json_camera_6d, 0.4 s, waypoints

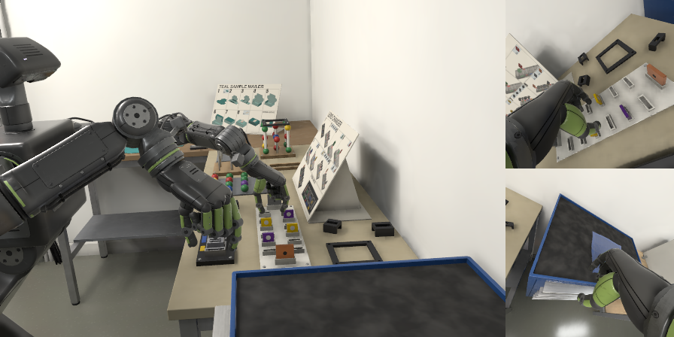R -65 117 719, 6 95 30, 94 4 -33, 36, tips 15 12 124, 15 81 125, 7 44 74, -10 40 66, -21 39 60. L 54 110 1237, 5 95 30, -100 5 -1, 25, tips 15 -19 124, 15 -75 125, 6 -43 74, -10 -41 65, -21 -40 59. Base. Camera 558, -6 -95 -29
{"right": {"position": [-0.065, 0.117, 0.719], "rotation": [0.331, -0.300, 0.895, 0.942, 0.044, -0.334], "gripper": 0.036, "thumb": [0.015, 0.012, 0.124], "index": [0.015, 0.081, 0.125], "middle": [0.007, 0.044, 0.074], "ring": [-0.010, 0.040, 0.066], "little": [-0.021, 0.039, 0.060]}, "left": {"position": [0.054, 0.110, 1.237], "rotation": [0.028, 0.295, -0.955, -0.998, 0.055, -0.012], "gripper": 0.025, "thumb": [0.015, -0.019, 0.124], "index": [0.015, -0.075, 0.125], "middle": [0.006, -0.043, 0.074], "ring": [-0.010, -0.041, 0.065], "little": [-0.021, -0.040, 0.059]}, "base": [0.000, 0.000, 0.000]}

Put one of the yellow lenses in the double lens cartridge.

{"right": {"position": [-0.065, 0.116, 0.719], "rotation": [0.331, -0.301, 0.894, 0.942, 0.041, -0.334], "gripper": 0.036, "thumb": [0.014, 0.011, 0.124], "index": [0.015, 0.081, 0.125], "middle": [0.007, 0.044, 0.074], "ring": [-0.010, 0.040, 0.066], "little": [-0.021, 0.039, 0.060]}, "left": {"position": [0.111, 0.136, 1.245], "rotation": [0.037, 0.293, -0.955, -0.998, 0.066, -0.019], "gripper": 0.025, "thumb": [0.015, -0.019, 0.124], "index": [0.015, -0.075, 0.125], "middle": [0.006, -0.043, 0.074], "ring": [-0.010, -0.040, 0.066], "little": [-0.021, -0.039, 0.060]}, "base": [0.000, 0.000, -0.002]}
